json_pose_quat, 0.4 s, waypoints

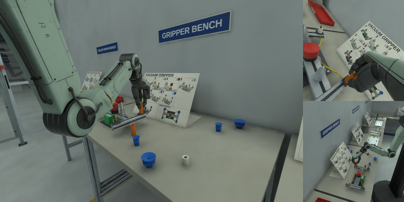R 592 -12 966, 0 0 -100, 100 -2 0, 13, tips 20 41 149, 31 73 150, 7 72 150, -13 51 68. Base. Camera -126 -319 1193, 92 31 -26, 30 -95 -7
{"arm": {"position": [0.592, -0.012, 0.966], "rotation": [0.002, -0.716, -0.698, 0.000], "gripper": 0.013, "thumb": [0.020, 0.041, 0.149], "index": [0.031, 0.073, 0.150], "middle": [0.007, 0.072, 0.150], "ring": [-0.013, 0.051, 0.068]}, "base": [0.000, 0.000, 0.000]}

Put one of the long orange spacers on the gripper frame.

{"arm": {"position": [0.593, -0.013, 0.966], "rotation": [0.002, -0.719, -0.695, 0.000], "gripper": 0.015, "thumb": [0.020, 0.039, 0.148], "index": [0.031, 0.074, 0.150], "middle": [0.007, 0.073, 0.150]}}
